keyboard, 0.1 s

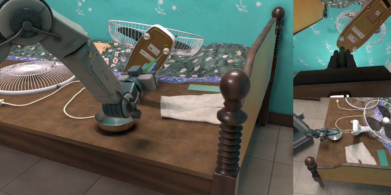R 5 300 962, 40 -18 90, -89 16 42, 20. Camera 1007, -1 39 92, 100 2 0

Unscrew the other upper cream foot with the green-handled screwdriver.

> w1 i4 q2 j11 x20
